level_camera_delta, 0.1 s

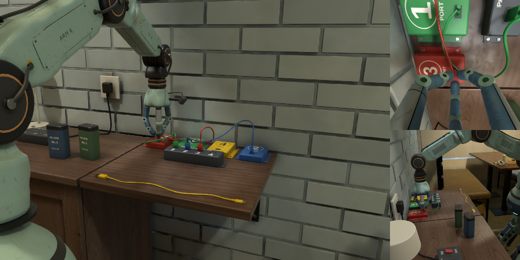R -121 304 1097, 0 100 0, -77 0 -64, 9, tips 0 -10 146, 11 6 146, -14 8 146. Base. Camera 1159, 0 26 97, 100 -1 0

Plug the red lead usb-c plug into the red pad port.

R500505500500500500503t500493501i501501500m502498500
